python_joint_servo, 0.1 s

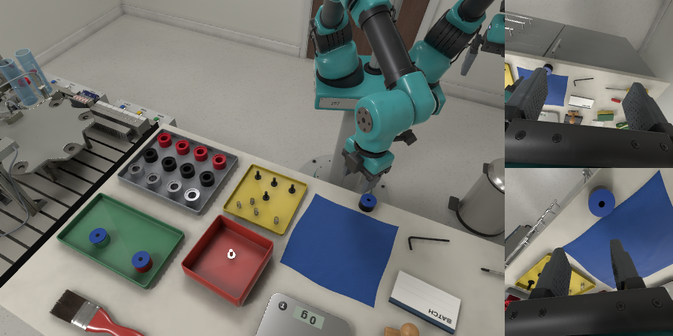R joints -13 42 82 -22 62 78, 704 -178 113, 0 0 -100, 80 60 0, 50. L joints -33 27 84 -17 80 17, 573 60 320, 0 0 -100, 35 94 0, 94. Camera 1213 -366 731, -64 -8 -76, -10 100 -2
right.servo_j([-0.234, 0.729, 1.438, -0.387, 1.087, 1.358])
right.gripper.move(0.050)
left.servo_j([-0.573, 0.466, 1.472, -0.294, 1.404, 0.298])
left.gripper.move(0.094)

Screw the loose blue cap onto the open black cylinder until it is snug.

right.servo_j([-0.231, 0.722, 1.436, -0.386, 1.092, 1.352])
